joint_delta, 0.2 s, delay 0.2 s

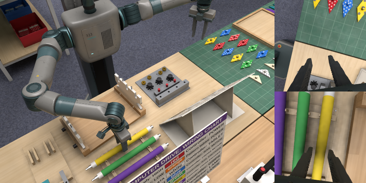R joints 98 28 -98 80 -83 87 136, 702 -171 899, 0 0 -100, -100 -9 0, 43. L joints 117 83 -85 118 109 -116 -21, 397 499 1059, 0 0 -100, 87 50 0, 45. Torso joints 610. Base. Camera 1224 -318 1902, -58 28 -76, 49 87 -6

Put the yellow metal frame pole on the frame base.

R485502495505489485503500 B500500500
